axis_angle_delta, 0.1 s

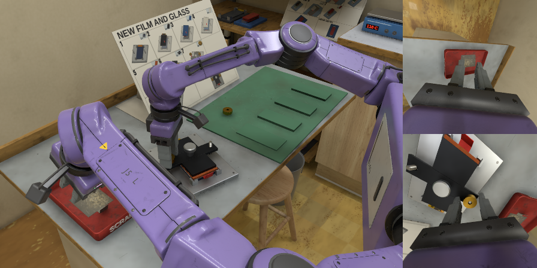R 587 -13 59, 0 0 -100, -7 100 0, 41. L 672 237 159, 46 -20 -86, 79 -34 50, 26. Base. Camera 287 637 654, 25 -76 -59, -95 -31 0

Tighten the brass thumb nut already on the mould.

right position: 0.1 0.0 0.0; rotation: 0.00 0.00 1.00 33.0
left position: 0.0 0.0 0.0
